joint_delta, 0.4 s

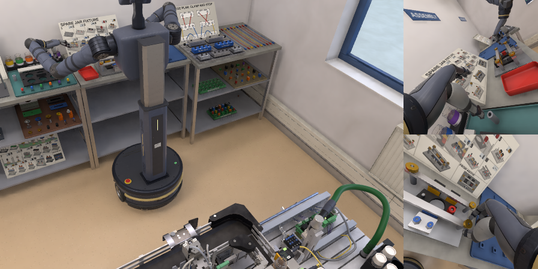R joints 98 27 -121 125 -138 77 -63, 454 -80 89, 1 0 -100, 100 -10 1, 15, tips 17 26 125, 15 68 125, 7 45 69, -10 42 62, -22 41 56. L joints 39 39 -6 63 101 -92 -76, 582 329 143, 15 -48 -86, -25 83 -50, 96, tips 15 12 123, 21 -106 124, 4 -106 125, -13 -107 122, -28 -104 102. Torso joints 733. Base. Camera -1597 701 1247, 61 -45 -65, -53 -84 8

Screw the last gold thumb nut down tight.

R500500500500501500500492t481507500i518494500m500500499r500500500l500500500 B500500500
